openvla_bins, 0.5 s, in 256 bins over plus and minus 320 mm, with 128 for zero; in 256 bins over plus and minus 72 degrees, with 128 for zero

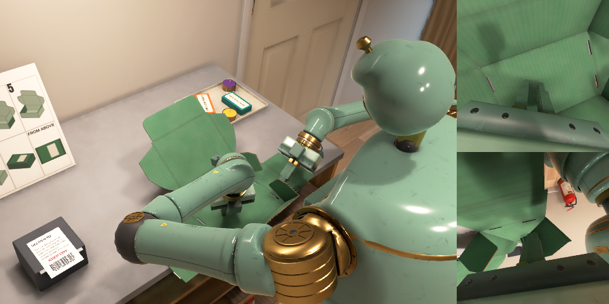R 144 86 1278, -56 82 -4, 75 49 -45, 0. L 0 155 1229, -7 52 85, 97 -17 18, 17. Base. Camera 954, 8 -74 -67

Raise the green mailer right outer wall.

156 131 135 78 152 174 0 128 128 128 128 128 128 38 128 128 128
